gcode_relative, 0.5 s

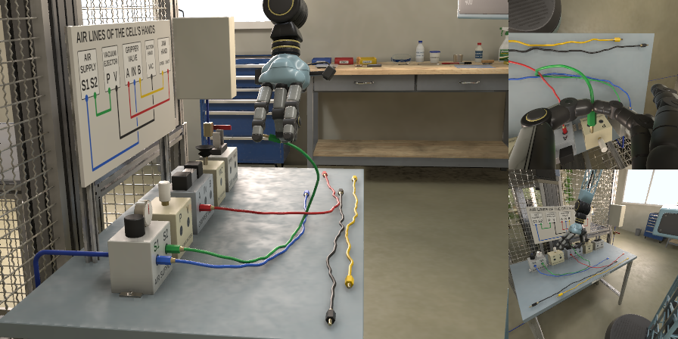R 634 107 229, 7 31 -95, 40 86 31, 0, tips 0 -14 158, 30 105 171, 0 9 161, -30 105 171. Base. Camera 873 1393 493, -13 -96 -24, -99 14 -2

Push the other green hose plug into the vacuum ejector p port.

G91 G1 X76.3 Y29.4 Z-96.3 A1.7 B-0.5 C8.5 S0.0
M100 (thumb) 0.0 2.7 -1.9
M100 (index) 0.0 -3.0 1.5
M100 (middle) 0.0 -4.2 -4.2
M100 (ring) 0.0 -2.2 1.6
